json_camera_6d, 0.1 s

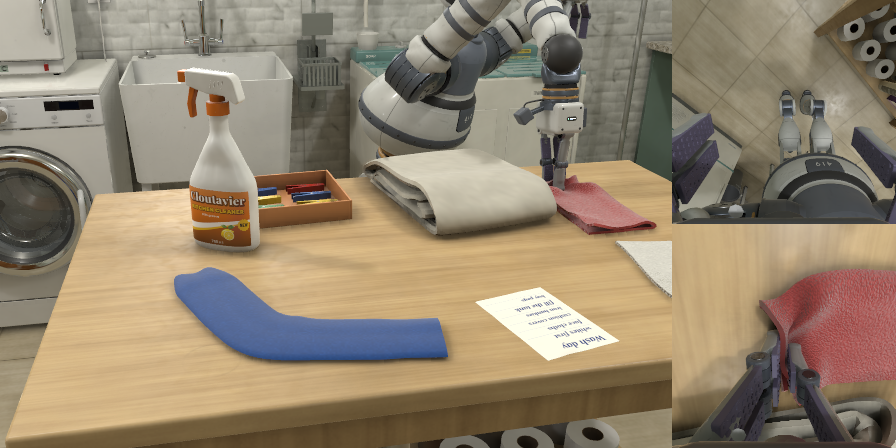R 409 -79 1287, 4 97 25, 22 24 -95, 5. L 553 -434 1645, 0 92 38, -56 32 -76, 120. Camera 1296, 0 -92 -39
{"right": {"position": [0.409, -0.079, 1.287], "rotation": [0.975, -0.089, 0.204, 0.220, 0.241, -0.945], "gripper": 0.005}, "left": {"position": [0.553, -0.434, 1.645], "rotation": [0.828, 0.214, -0.518, -0.560, 0.320, -0.764], "gripper": 0.120}}

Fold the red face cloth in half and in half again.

{"right": {"position": [0.410, -0.083, 1.283], "rotation": [0.975, -0.088, 0.204, 0.220, 0.261, -0.940], "gripper": 0.001}, "left": {"position": [0.554, -0.434, 1.644], "rotation": [0.828, 0.214, -0.518, -0.560, 0.320, -0.764], "gripper": 0.120}}
